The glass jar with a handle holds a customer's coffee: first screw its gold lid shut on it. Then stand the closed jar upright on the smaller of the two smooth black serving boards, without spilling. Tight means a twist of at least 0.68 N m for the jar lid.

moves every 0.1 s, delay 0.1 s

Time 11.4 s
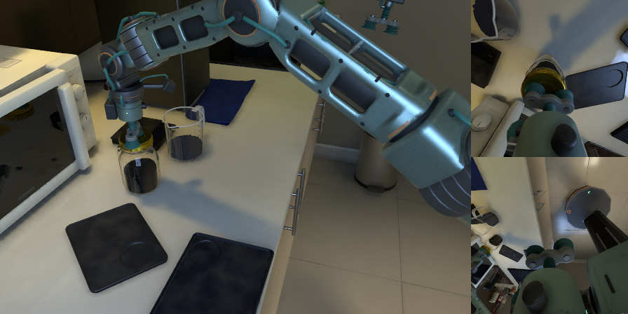C534 R577572473480597483598518488040e663510471 L444622445499600501497501400000e508540403

L500511499499515499500
L500511499499513499500
L500511499499512499500
L500510499499512499500
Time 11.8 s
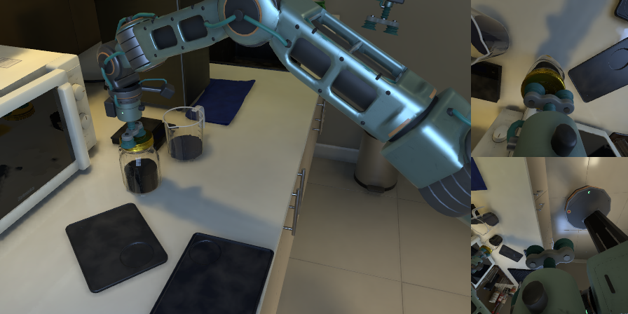C534 R577572473480597483598518488040e663510471 L444622445499600501473501404000e508541404

L500511499499513499500
L500511499499513499500
L500511498499512499500
L500511498499512499500
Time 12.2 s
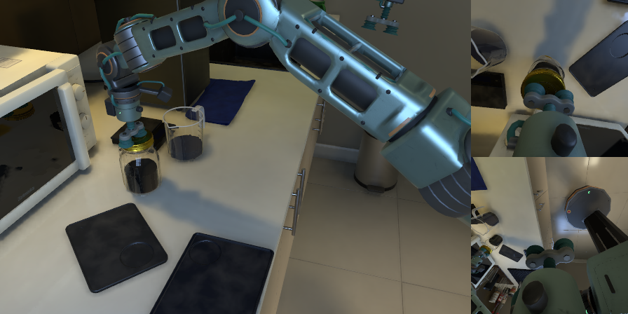C534 R577572473480597483598518488040e663510471 L444622445499600501457501410000e508541404

L500511498499512499500
L499511498500512500500
L499511498499518500500
L498511499499528499500
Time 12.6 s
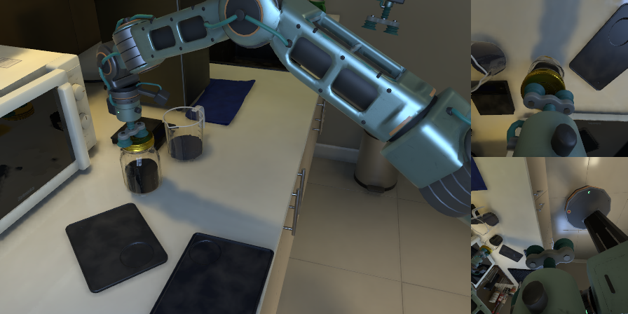C534 R577572473480597483598518488040e663510471 L444622445499600501442501418000e508542405

L498512499499534499500
L498512499500536500500
L498511499500536499500
L498511499500536499500
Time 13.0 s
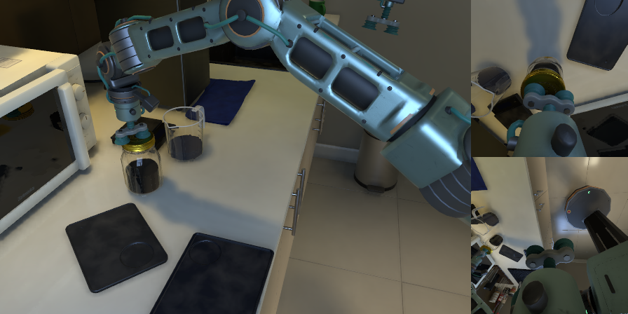C534 R577572473480597483598518488040e663510471 L443623446499600501413500451000e508544407

L497511499500530500500
L497512500500521500500
L497512500500514500500
L497511499500512500500
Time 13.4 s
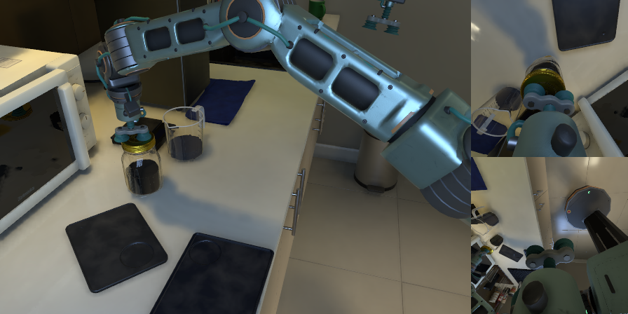C534 R578572473480597483598518488040e663510471 L443623446500600501400500491000e508546408

L497511499500512499500
L497512499500512499500
L498512499500518500500
L498512500500527500500
